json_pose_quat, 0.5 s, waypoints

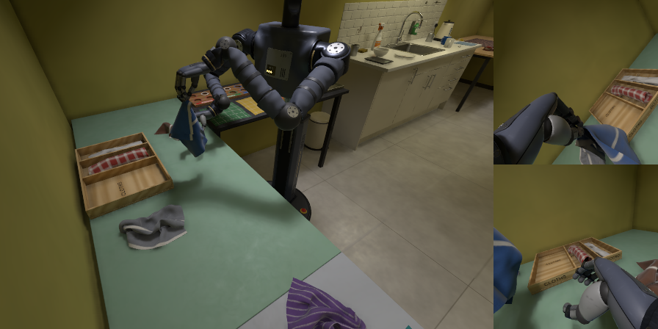R 426 -248 139, 69 33 -64, 54 -83 15, 49, tips 15 16 124, 21 79 125, 4 81 125, -12 81 121, -27 83 109. L 538 -126 390, 32 -9 -94, -76 57 -32, 0, tips 14 -37 126, 20 -50 125, 4 -47 125, -13 -47 121, -28 -48 109. Base. Camera 1059 566 732, -63 -48 -61, -62 78 2
{"right": {"position": [0.426, -0.248, 0.139], "rotation": [0.053, -0.857, -0.288, -0.423], "gripper": 0.049, "thumb": [0.015, 0.016, 0.124], "index": [0.021, 0.079, 0.125], "middle": [0.004, 0.081, 0.125], "ring": [-0.012, 0.081, 0.121], "little": [-0.027, 0.083, 0.109]}, "left": {"position": [0.538, -0.126, 0.390], "rotation": [0.125, -0.451, 0.876, -0.116], "gripper": 0.000, "thumb": [0.014, -0.037, 0.126], "index": [0.020, -0.050, 0.125], "middle": [0.004, -0.047, 0.125], "ring": [-0.013, -0.047, 0.121], "little": [-0.028, -0.048, 0.109]}, "base": [0.000, 0.000, 0.000]}

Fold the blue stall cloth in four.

{"right": {"position": [0.425, -0.233, 0.128], "rotation": [0.041, -0.852, -0.231, -0.468], "gripper": 0.051, "thumb": [0.015, 0.013, 0.125], "index": [0.021, 0.080, 0.125], "middle": [0.004, 0.080, 0.125]}, "left": {"position": [0.538, -0.127, 0.389], "rotation": [0.134, -0.492, 0.853, -0.110], "thumb": [0.018, -0.065, 0.114], "index": [0.019, -0.034, 0.119], "middle": [0.005, -0.041, 0.122]}}
